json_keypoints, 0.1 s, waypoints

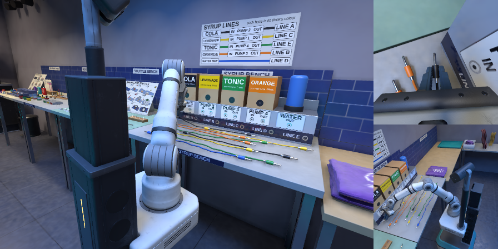R 610 471 55, 29 45 -84, 96 -19 22, 14. Base. Camera -331 -458 348, 72 64 -27, 67 -74 4
{"arm": {"points": [575.3, 417.1, 156.5, 593.4, 474.7, 51.4, 626.0, 468.1, 59.0]}, "base": [0.0, 0.0, 0.000]}

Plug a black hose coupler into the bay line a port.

{"arm": {"points": [565.0, 399.7, 159.8, 598.5, 449.9, 55.6, 616.3, 441.6, 59.3]}, "base": [0.2, 0.0, 0.000]}
